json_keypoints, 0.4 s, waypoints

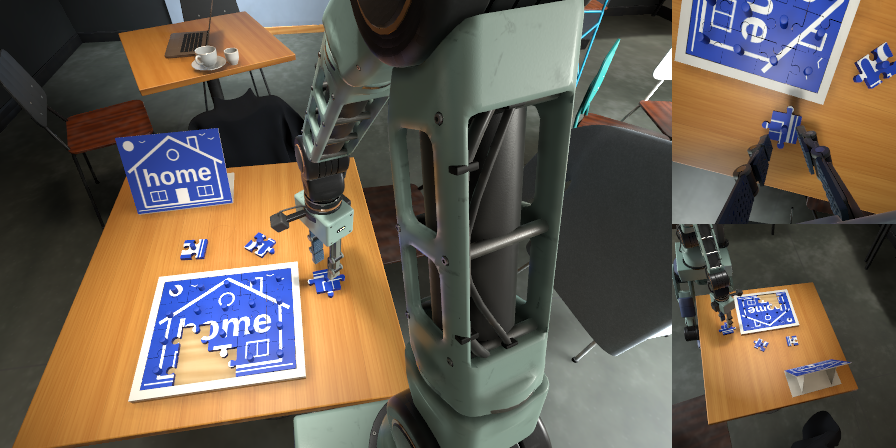R 391 82 81, 0 0 -100, 86 50 0, 40. Base. Camera -3 123 663, 64 -10 -76, -16 -99 0
{"arm": {"points": [391.1, 82.0, 200.6, 364.8, 67.3, 80.6, 416.7, 97.6, 80.6]}, "base": [0.0, 0.0, 0.000]}

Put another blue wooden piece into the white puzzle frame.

{"arm": {"points": [390.7, 81.6, 188.7, 366.3, 67.5, 68.7, 414.8, 95.9, 68.6]}, "base": [0.0, 0.3, 0.000]}
